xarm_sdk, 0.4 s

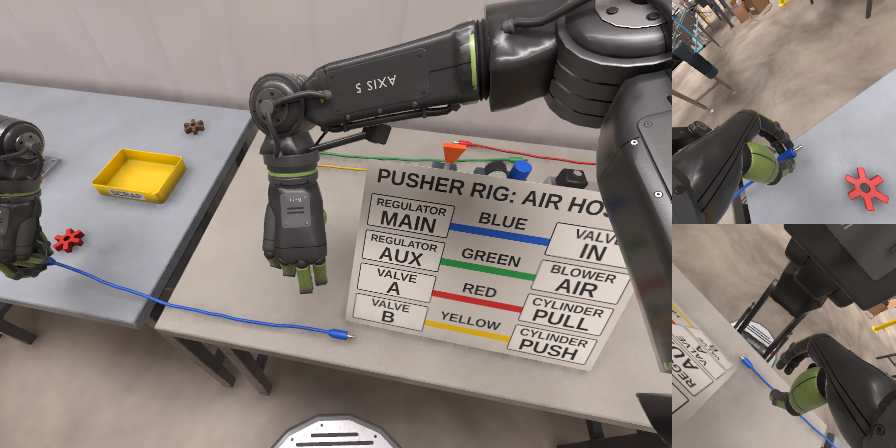R 347 28 180, 11 0 -99, -99 -4 -11, 29, tips 15 24 125, 23 69 125, 6 69 125, -10 40 66, -22 39 59. L 419 517 94, 14 7 -99, 95 -29 11, 10, tips 15 -36 124, 24 -61 125, 6 -61 125, -10 -43 56, -22 -42 51. Base. Camera 98 2 598, 61 -2 -79, -2 -100 0
right.set_servo_cartesian([347.1, 28.2, 179.6, -173.5, -0.5, -87.9])
right.set_gripper_position(259)
right.move_thumb(14.8, 24.5, 124.6)
right.move_index(23.4, 68.7, 125.3)
right.move_middle(6.0, 68.9, 124.9)
right.move_ring(-9.9, 40.0, 66.0)
right.move_little(-21.6, 39.3, 59.4)
left.set_servo_cartesian([419.4, 517.2, 94.0, 173.5, -6.2, 73.6])
left.set_gripper_position(88)
left.move_thumb(15.0, -35.7, 124.1)
left.move_index(23.7, -60.7, 125.1)
left.move_middle(6.3, -60.6, 125.2)
left.move_ring(-9.9, -42.5, 55.9)
left.move_little(-21.8, -41.5, 50.7)
base.move(0.0, 0.0, 0.0)

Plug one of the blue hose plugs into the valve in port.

right.set_servo_cartesian([335.4, 85.5, 121.4, -177.5, 0.0, -94.6])
right.set_gripper_position(261)
right.move_thumb(14.8, 24.3, 124.6)
right.move_index(23.4, 68.6, 125.3)
right.move_middle(6.0, 69.1, 125.0)
right.move_little(-21.0, 39.3, 58.6)
left.set_servo_cartesian([438.4, 598.0, 102.1, 172.6, -7.8, 73.0])
left.set_gripper_position(0)
left.move_thumb(17.4, -56.8, 116.2)
left.move_index(22.0, -50.6, 122.0)
left.move_middle(5.7, -49.8, 120.4)
left.move_ring(-10.0, -42.8, 55.8)
left.move_little(-21.4, -41.5, 50.6)
base.move(-0.1, 0.2, 0.0)
